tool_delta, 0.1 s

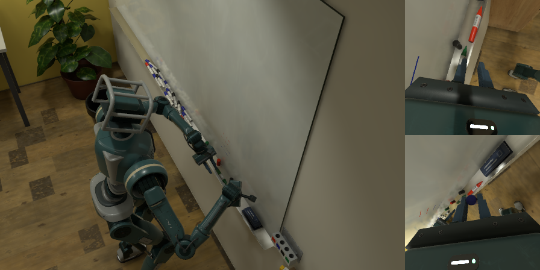R 199 1548 1114, 24 83 51, -6 54 -84, 23. L 91 1656 1352, 47 83 -30, -81 28 -51, 25. Base. Camera 2519, 2 72 69, 100 -2 0

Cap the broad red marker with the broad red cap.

R542539455493513479477 L539497535499491505500 B500500500
